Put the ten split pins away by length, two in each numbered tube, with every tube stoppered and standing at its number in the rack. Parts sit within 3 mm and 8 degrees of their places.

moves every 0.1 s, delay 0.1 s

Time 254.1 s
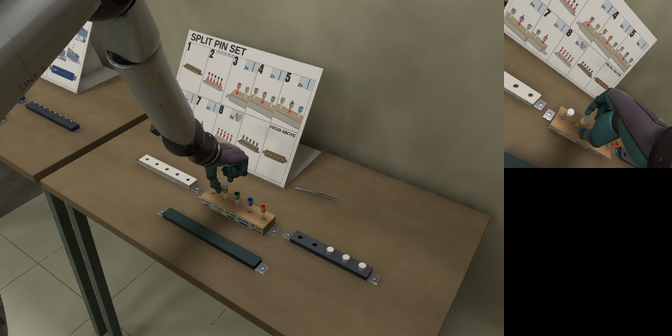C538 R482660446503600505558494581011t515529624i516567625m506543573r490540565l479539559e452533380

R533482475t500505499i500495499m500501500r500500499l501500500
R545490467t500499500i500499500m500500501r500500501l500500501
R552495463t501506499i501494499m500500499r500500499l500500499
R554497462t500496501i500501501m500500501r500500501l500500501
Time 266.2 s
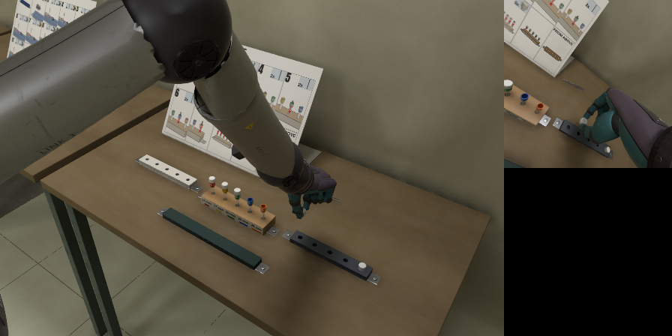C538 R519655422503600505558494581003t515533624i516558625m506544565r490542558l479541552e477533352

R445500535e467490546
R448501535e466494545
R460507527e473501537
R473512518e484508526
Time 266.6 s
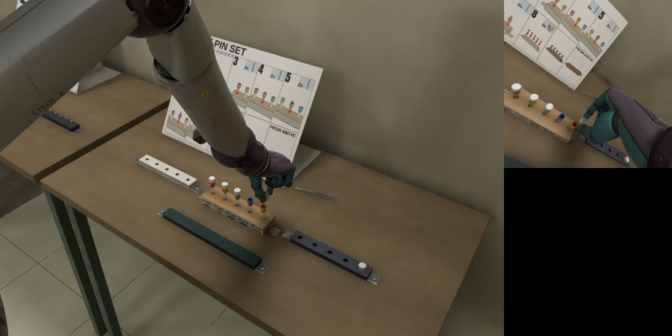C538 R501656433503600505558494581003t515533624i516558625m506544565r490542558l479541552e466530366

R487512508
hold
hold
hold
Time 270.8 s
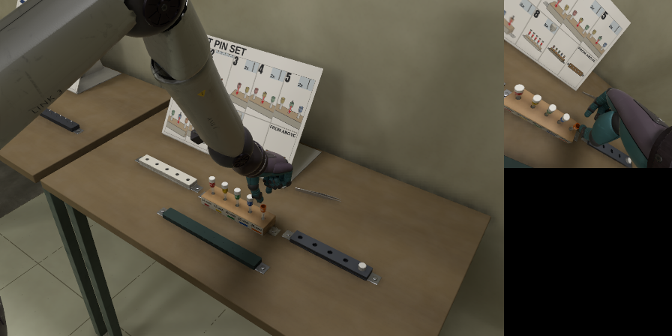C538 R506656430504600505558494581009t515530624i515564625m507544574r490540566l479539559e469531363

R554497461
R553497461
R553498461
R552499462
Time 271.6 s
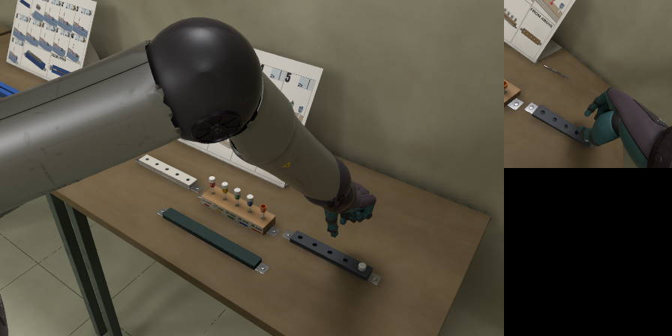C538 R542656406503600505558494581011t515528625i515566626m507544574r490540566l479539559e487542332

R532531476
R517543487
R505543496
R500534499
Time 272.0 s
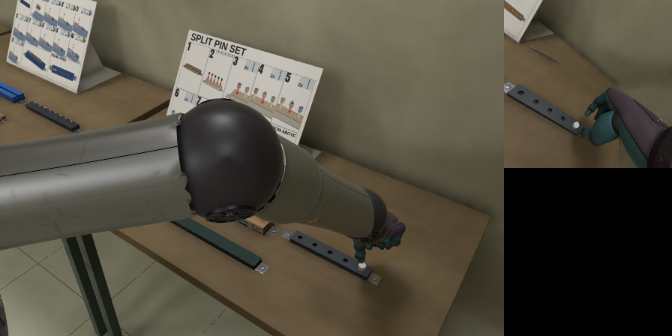C538 R553668398503600505558494581011t515528625i515566626m507544574r490540566l479539559e492559324

R499519499
hold
hold
R499500500
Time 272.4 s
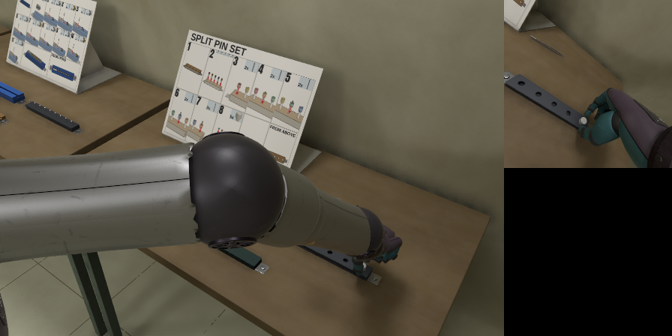C538 R553673398503600505558494581011t515528625i515566626m507544574r490540566l479539559e492564324

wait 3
R499500500
R499501501t500506500i500493500
hold
Rt500506500i501493500
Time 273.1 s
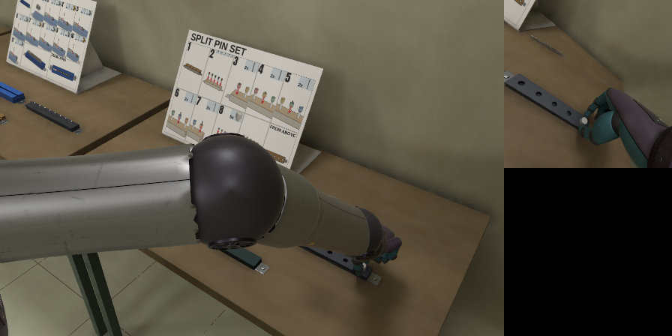C538 R553674399503600505558494581007t515531625i515562626m507544574r490540566l479539559e492564324

Rt500501499i501496499
Rt500506498i501492498
Rt501512496i502488495m500500497r500500497l500500498
R499498500t501516495i502485494
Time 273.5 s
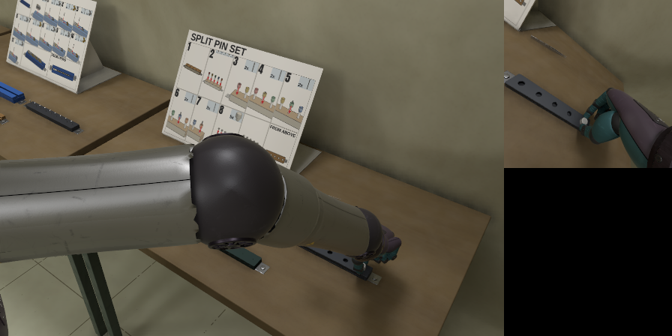C538 R553674399503600505558494581004t515532624i516559626m507544574r490540566l479539559e492565325

R498493501t502516495m500500497r500500497l501500497
R496484503i502487496m500500497r500500497
R492469505t502514496i502489497m500500497r500500497l501501498
R486458508t502509498i501493498m500500497r500500497l500500498
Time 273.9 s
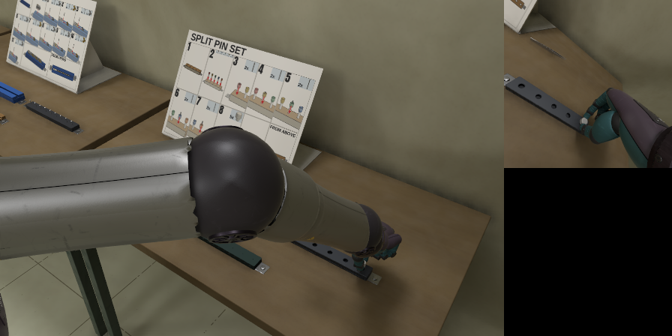C538 R552670400503600505558494581002t515534624i516558626m507544569r490540561l480539555e492560325

R476453514t502507498i501494498m500500497r500500497l500500498
R465458521i501493497m500500497r500501498l500501498
R454472528t501507498i501493498
R449486532r499502499l500501499
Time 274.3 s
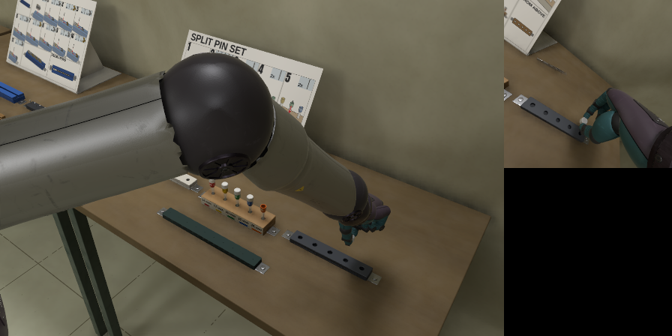C538 R542656406504600505558494581003t515533624i516559626m507544565r491541558l479540553e488543330

R445496534m500501499l500501499
R445499535
R445499536
R446498536
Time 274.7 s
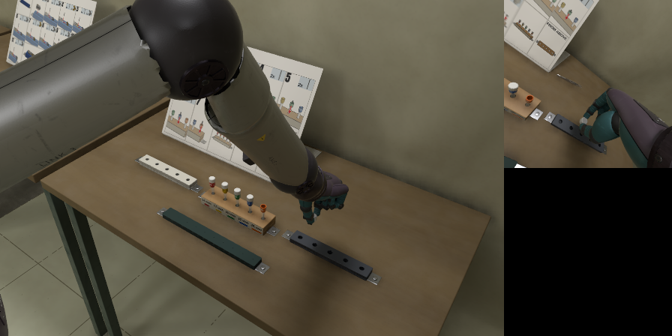C538 R524655417503600505558494581003t515533624i516559626m507545565r490542558l479541552e481535344

R446500536e471487548
R447503534l500500501e471492545
R459509527e478500537
R473513518e487507526
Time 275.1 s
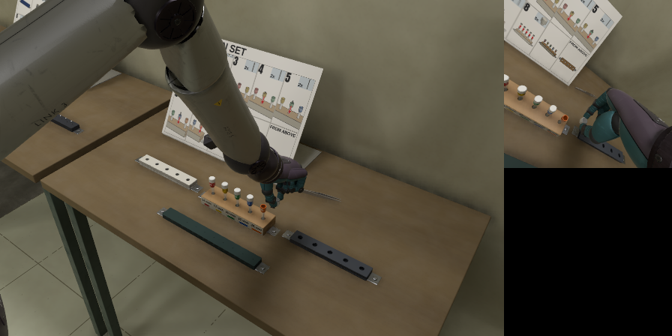C538 R508656427503600505558494581003t515533624i516559626m507545565r490542558l478541553e474531356

R487512508e495509515
Re499506506
hold
hold
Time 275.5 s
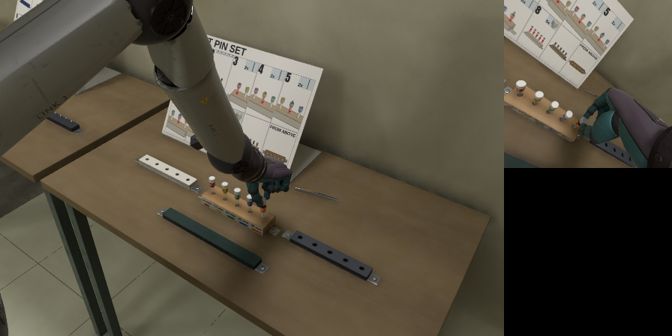C538 R503659431504600505558494581003t515533624i516559626m507545565r490542558l478541553e470533363

R500500498
hold
R501502498
R501504498
R500507498
R500509498
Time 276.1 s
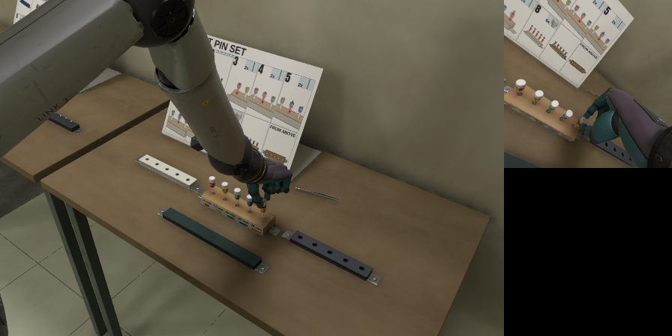C538 R504660431503600505558494581003t515533624i516559626m507545565r490542558l478541553e471535362

R499508499
R500505500
Rt501508498i502492497l501500499
Rt501509498i502490497r500501499
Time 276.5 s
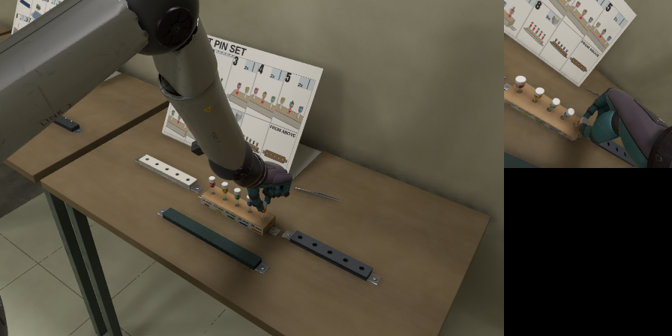C538 R504662431504600505558494581003t515534624i516559626m507545565r490542558l478541553e472536363

R499499499t501511497i502489496m500500499l500500499
R498495498t501512496i501488496r500501499l500500499
R498494498t502513496i502486495r500501499
R499494499t501512496i502488496m500500499
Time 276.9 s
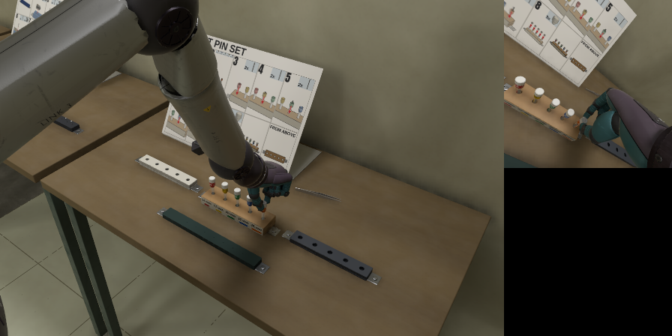C538 R504662431503600505558494581003t515534624i516558626m507545564r490543557l478541552e471536363

R500495499t501508498i501492498
Rt501506498i501494498
Ri501493498m500500501r500499501l500500501
hold
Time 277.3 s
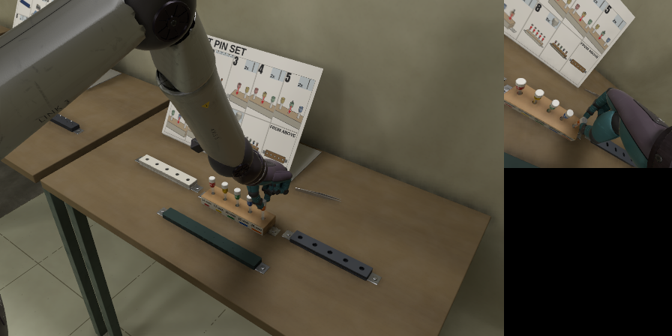C538 R504661431504600505558494581003t516534624i516559626m507545563r490543556l478541551e471535363

Rm500499502
hold
hold
hold
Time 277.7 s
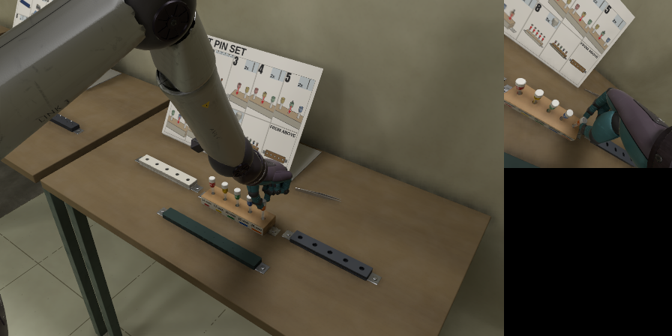C538 R504661431504600505558494581003t516533624i516559626m507544565r490542557l478541552e471534363

R500501499
R500503499t500505499i500495499
R501504499t500502500i500498500
Rt500499500i500501500
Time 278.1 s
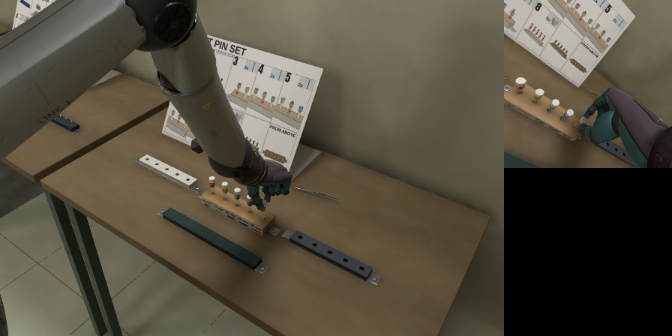C538 R504661431503600505558494581003t516533624i516559626m507544565r490542557l478541552e471535363

Rt500497500i500503500
R500500499t500495499i500505499
Rt500493500i499508499m500500502r500498503l500500502
Rt500496500m500500504r500497504l501497503
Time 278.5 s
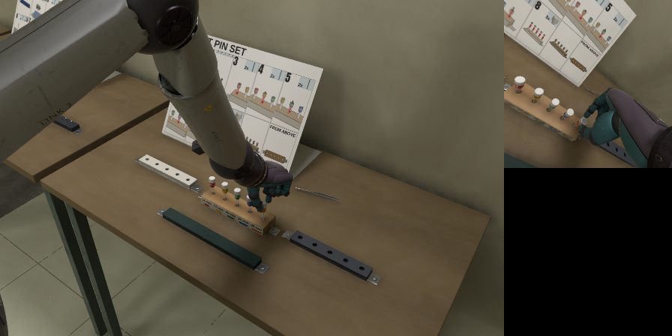C538 R504662431503600505558494581009t515529624i516563626m507544565r490542558l478541552e471536363

Ri500503500r500499506l501498504
Rr500500505l500500502
R499492499t500488500i500511500m499500502l500500502
R499479498m499500502r500500502l501499502
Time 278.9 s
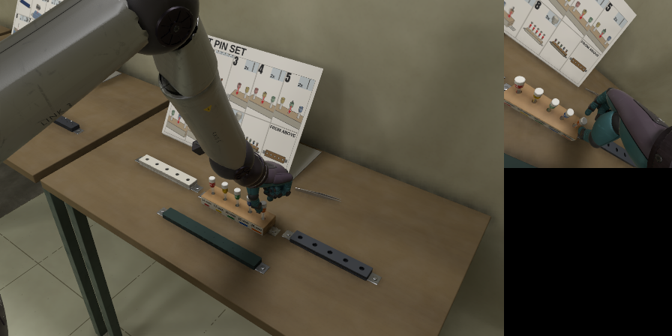C538 R504662431503600505558494581018t515524624i515570625m507544569r490540565l478540556e471536363

R494466495m500500505l501499503
R486459489i500503500m500500504r500500501
R474462481
R463470473
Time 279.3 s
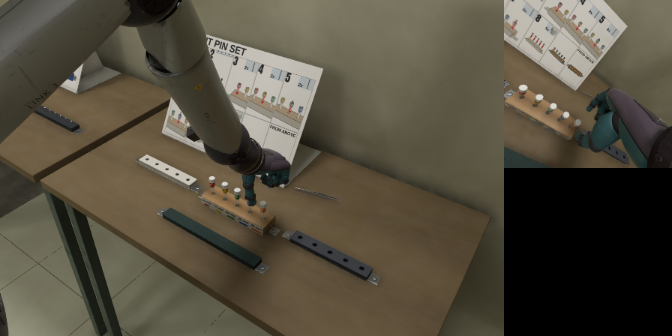C538 R500650428504600505558494581032t515514624i515579625m506544574r490540566l479539559e467524360

R455480468
R452485466
R456489470
R466491476
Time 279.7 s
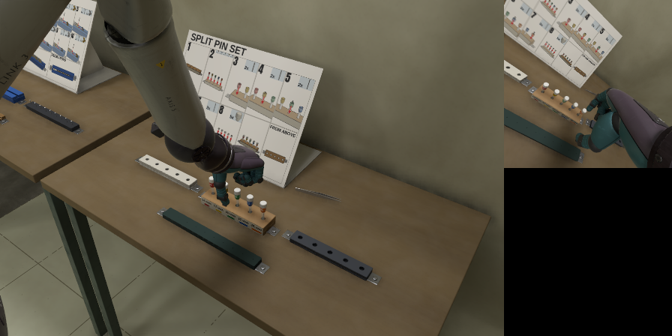C538 R487645419504600505558494581032t515514624i515579625m506544574r490540566l479539559e463516356

R478494484e495490494
Re498495496
hold
hold
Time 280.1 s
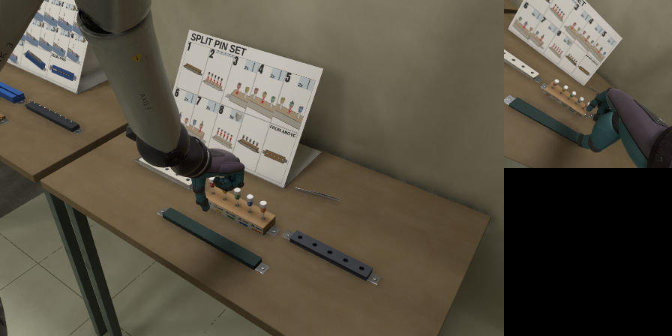C538 R480643414504600505558494581032t515514624i515579625m506544574r490540566l479539559e460511354

hold
R499499499
hold
hold
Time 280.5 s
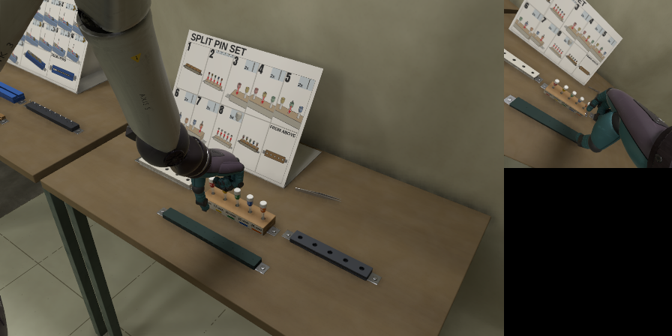C538 R480643414504600505558494581032t515514624i515579625m506544574r490540566l479539559e460511354

hold
hold
hold
hold
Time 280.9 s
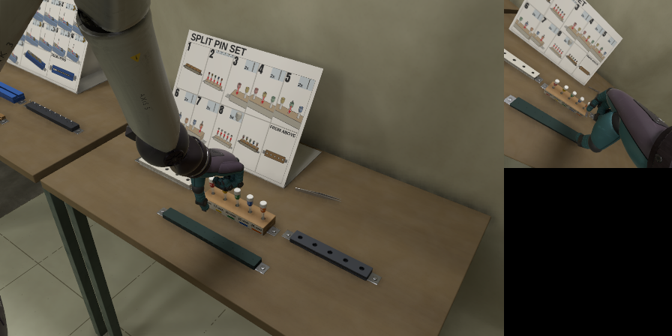C538 R480643414503600505558494581032t515514624i515579625m506544574r490540566l479539559e460511354

done
